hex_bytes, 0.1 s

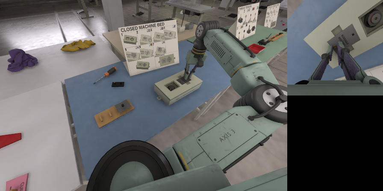R 271 413 498, 0 100 0, -100 0 6, 14. Base. Head -13 51. Camera 492, 0 77 63, 100 0 0

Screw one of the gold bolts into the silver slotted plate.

7F88177FF804800559E2B800800800800800
